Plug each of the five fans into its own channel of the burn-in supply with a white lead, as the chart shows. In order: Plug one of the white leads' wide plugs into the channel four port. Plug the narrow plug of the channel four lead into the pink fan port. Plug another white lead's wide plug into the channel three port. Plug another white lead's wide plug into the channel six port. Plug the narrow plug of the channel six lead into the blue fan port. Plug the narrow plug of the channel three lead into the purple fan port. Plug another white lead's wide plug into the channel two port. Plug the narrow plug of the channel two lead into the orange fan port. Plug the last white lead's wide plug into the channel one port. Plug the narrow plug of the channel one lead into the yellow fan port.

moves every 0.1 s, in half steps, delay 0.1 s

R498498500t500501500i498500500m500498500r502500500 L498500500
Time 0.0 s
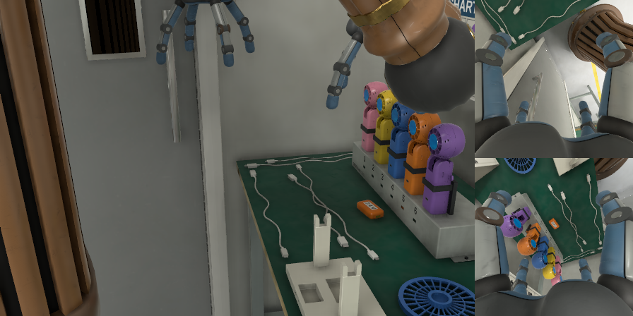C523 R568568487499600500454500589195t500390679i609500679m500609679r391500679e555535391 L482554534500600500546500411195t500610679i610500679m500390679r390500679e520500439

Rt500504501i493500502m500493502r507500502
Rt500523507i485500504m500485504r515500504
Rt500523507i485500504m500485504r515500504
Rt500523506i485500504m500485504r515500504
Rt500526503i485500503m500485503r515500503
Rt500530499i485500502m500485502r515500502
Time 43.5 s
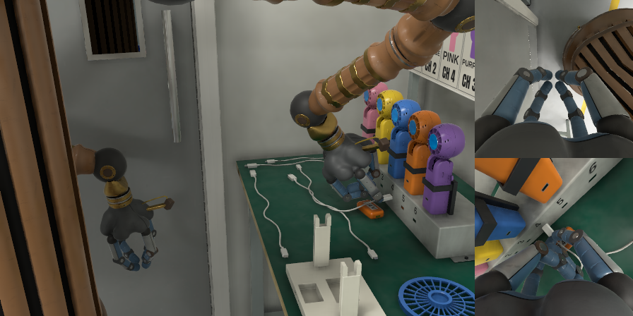C523 R579639515559581507420559490000t500535615i509498678m500493639r494500676e583520441 L432683519513599509582494443015t500518679i518500678m500482679r483500678e329574494

Rt500500507i495502497
Ri495501497r507494495
Ri490502495r505495497
Rt500499505i506501501m500494491r494496501
hold
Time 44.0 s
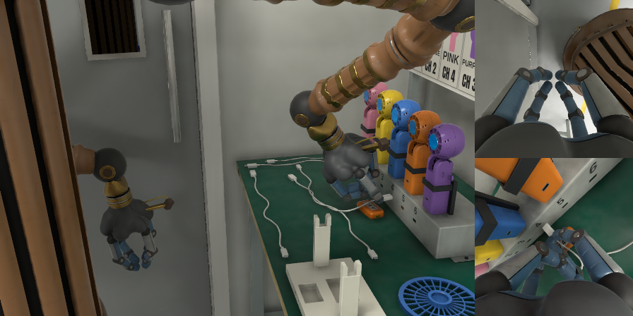C523 R579639515559580507420560490000t500535615i511499678m500493639r496499674e583520441 L432683519513599509582494443015t500518679i518500678m500482679r483500678e328574494

Ri506500501r494496501
Ri506499501r494496501
Rt500499506i504499500r494496501
Rt500499507i502500499r494496501
Rm500494491r491496503
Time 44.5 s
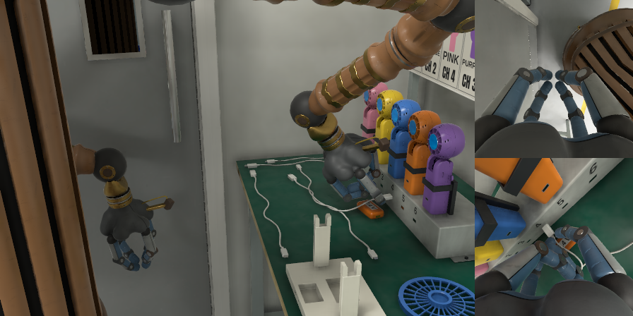C523 R579639515559580507420560490000t500535615i518499679m500493639r492499673e583520441 L432683519513599509582494443015t500518679i518500678m500482679r483500678e328574494

Rr488496506
Rr487497507
Rt500499505r487497506
Rt500499504r487497506
Rr496502502
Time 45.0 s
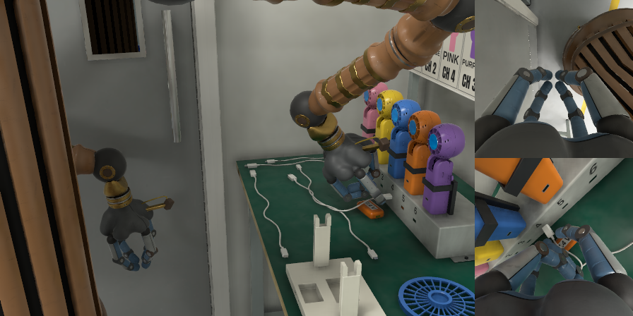C523 R579639515559580507421560490000t500535615i518499678m500493640r480497678e583520441 L432683519513599509582494443015t500518679i518500678m500482679r483500678e328574494

Rt500499505i501500501r502503500
Rt500499506i494501499r506503500
Rt500500507r506502500
Ri494501499r506501499
Ri496500500r506501499
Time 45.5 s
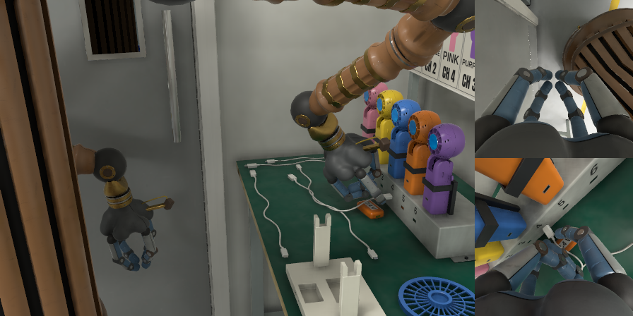C523 R579639515559580507421560490000t500535615i515500678m500493639r479499680e583520441 L432683519513599509582494443015t500518679i518500678m500482679r483500678e328574494

Rt500499507i498500501r507500499
Rt500499505i500500501
Ri500500501r507500498
Rr508500497
Ri499499501r509499496
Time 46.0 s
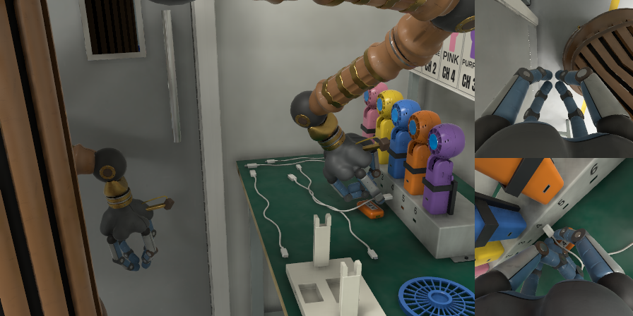C523 R579639515559580507421560490000t500535615i513500679m500493639r486500680e583520441 L432683519513599509582494443015t500518679i518500678m500482679r483500678e328574494

Rt500499506i498499500
Rt500499507i497498500r504497498
Ri496498498r500497498
hold
R496492496
